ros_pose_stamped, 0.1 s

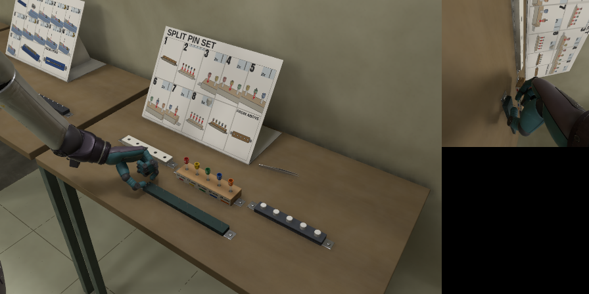R 515 262 21, 20 -74 -64, 97 26 0, 7, tips 18 31 107, 18 64 108, 7 43 74, -10 40 66, -22 39 59. Base. Camera 181 -442 725, 50 62 -61, 78 -63 0
pose: {position: {x: 0.5147, y: 0.2617, z: 0.0214}, orientation: {x: 0.551, y: 0.718, z: -0.259, w: 0.337}}
gripper: {position: 0.0074}
thumb: {thumb_x: 0.0176, thumb_y: 0.0310, thumb_z: 0.1067}
index: {index_x: 0.0176, index_y: 0.0637, index_z: 0.1080}
middle: {middle_x: 0.0067, middle_y: 0.0431, middle_z: 0.0742}
ring: {ring_x: -0.0102, ring_y: 0.0403, ring_z: 0.0662}
little: {little_x: -0.0215, little_y: 0.0395, little_z: 0.0591}
base: {forward: 0.0000, left: 0.0000, turn_left: 0.000}

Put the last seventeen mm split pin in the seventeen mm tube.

pose: {position: {x: 0.5150, y: 0.2618, z: 0.0234}, orientation: {x: 0.551, y: 0.718, z: -0.259, w: 0.337}}
gripper: {position: 0.0069}
thumb: {thumb_x: 0.0176, thumb_y: 0.0310, thumb_z: 0.1075}
index: {index_x: 0.0174, index_y: 0.0641, index_z: 0.1074}
middle: {middle_x: 0.0066, middle_y: 0.0432, middle_z: 0.0744}
ring: {ring_x: -0.0103, ring_y: 0.0400, ring_z: 0.0658}
little: {little_x: -0.0212, little_y: 0.0395, little_z: 0.0591}
base: {forward: -0.0002, left: 0.0000, turn_left: 0.000}
